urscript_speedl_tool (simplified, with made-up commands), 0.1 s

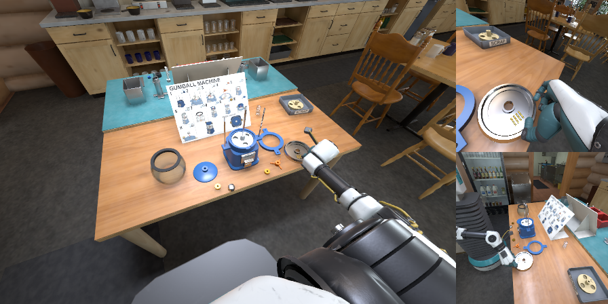R 409 665 545, -21 93 31, 83 0 55, 23, tips 17 20 107, 17 74 108, 7 44 74, -10 40 66, -21 39 59. Base. Head -25 48. Camera 711, 1 77 64, 100 -1 0

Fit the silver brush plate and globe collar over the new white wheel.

speedl(in_tool([0.000, 0.000, 0.000, 0.00, 0.00, 0.00]), a=5)
rq_move(193)
set_thumb([0.000, 0.000, 0.000])
set_index([0.000, 0.000, 0.000])
set_middle([0.000, 0.000, 0.000])
set_ring([0.000, 0.000, 0.000])
set_little([0.000, 0.000, 0.000])
set_base([0.000, 0.000, 0.00])
set_head([0.00, 0.00])
